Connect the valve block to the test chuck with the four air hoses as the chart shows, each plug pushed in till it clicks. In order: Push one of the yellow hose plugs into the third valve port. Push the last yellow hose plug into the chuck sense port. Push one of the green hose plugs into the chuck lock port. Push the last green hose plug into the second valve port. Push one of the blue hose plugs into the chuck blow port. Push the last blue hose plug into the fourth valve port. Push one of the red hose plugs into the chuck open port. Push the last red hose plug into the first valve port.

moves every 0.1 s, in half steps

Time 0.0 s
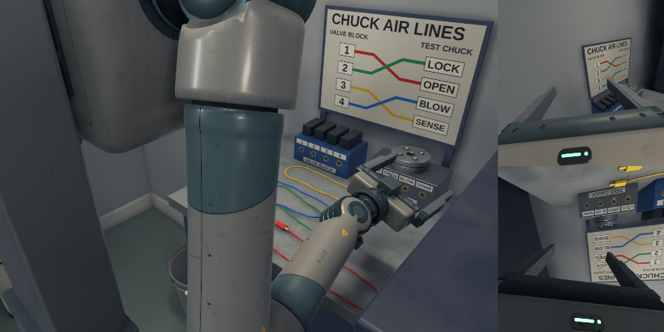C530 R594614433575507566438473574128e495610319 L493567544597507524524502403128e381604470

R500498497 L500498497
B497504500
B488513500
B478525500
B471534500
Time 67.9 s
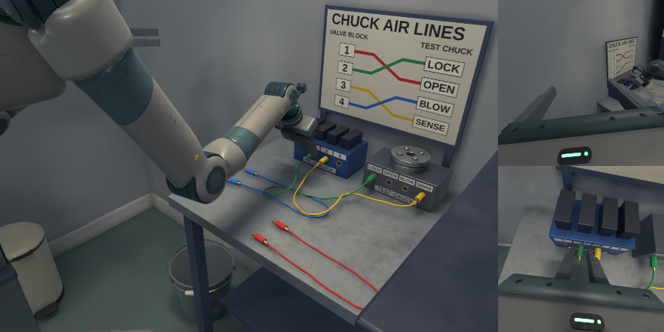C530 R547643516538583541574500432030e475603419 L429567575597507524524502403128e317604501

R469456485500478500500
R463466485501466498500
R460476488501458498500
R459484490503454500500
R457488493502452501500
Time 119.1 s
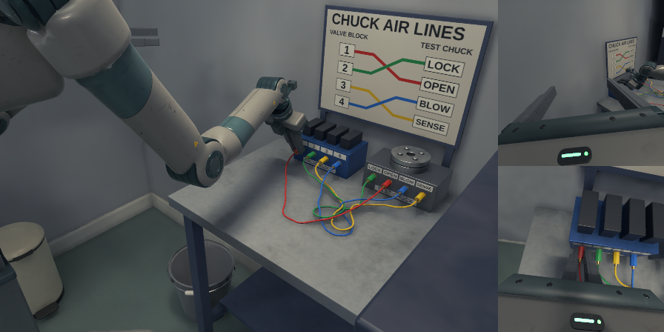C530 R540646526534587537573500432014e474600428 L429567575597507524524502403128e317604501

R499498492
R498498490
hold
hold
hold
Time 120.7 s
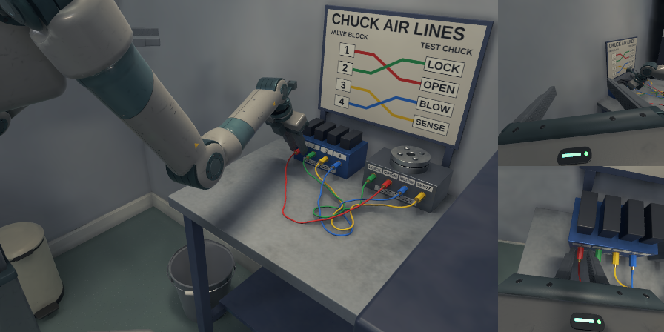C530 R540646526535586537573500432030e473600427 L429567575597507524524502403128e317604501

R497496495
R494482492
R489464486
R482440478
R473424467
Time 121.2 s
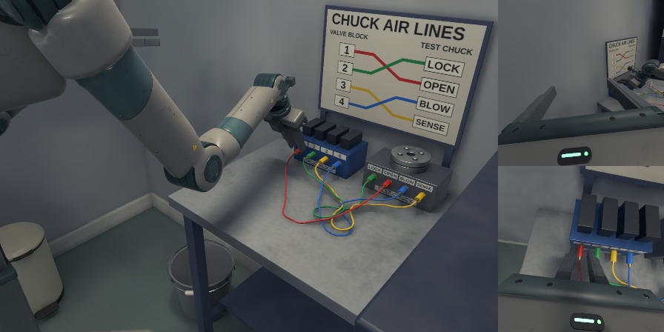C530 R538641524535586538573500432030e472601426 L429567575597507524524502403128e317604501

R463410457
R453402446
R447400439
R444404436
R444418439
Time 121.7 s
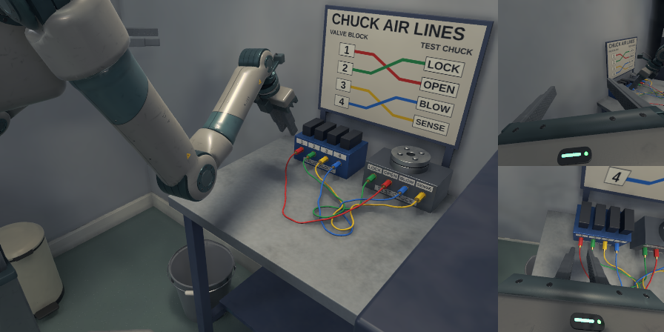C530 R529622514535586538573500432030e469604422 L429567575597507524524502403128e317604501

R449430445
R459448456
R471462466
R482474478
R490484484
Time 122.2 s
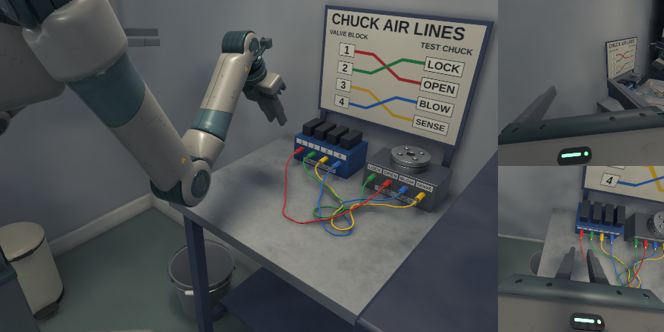C530 R521611505535586538573500432030e466606420 L429567575597507524524502403128e317604501

hold
hold
hold
R500496497
hold
hold
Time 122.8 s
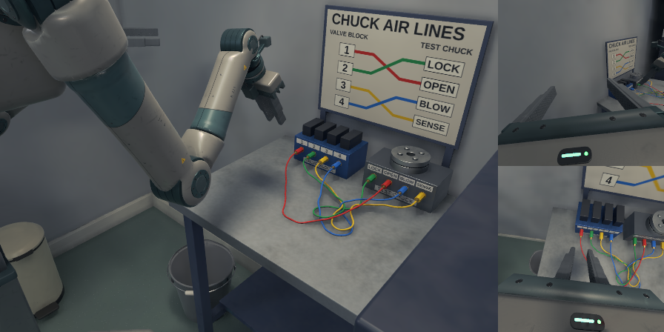C530 R520610505535586537573500432030e466606420 L429567575597507524524502403128e317604501

hold
hold
hold
hold
hold
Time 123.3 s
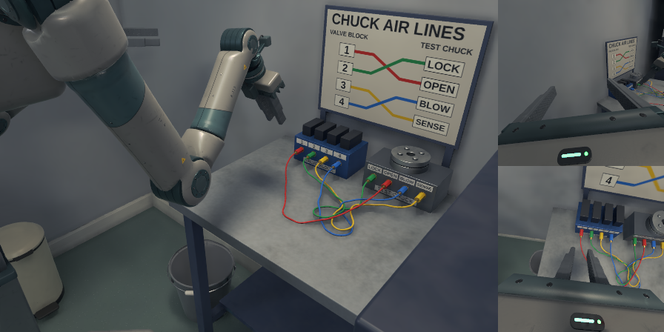C530 R520610505535586537573500432030e466606420 L429567575597507524524502403128e317604501

hold
hold
hold
hold
hold
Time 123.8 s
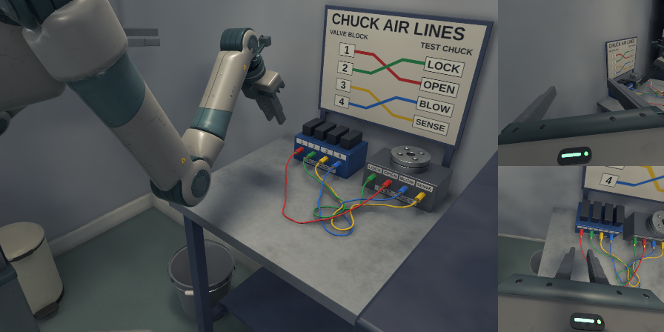C530 R520610505535586537573500432030e466606420 L429567575597507524524502403128e317604501

done
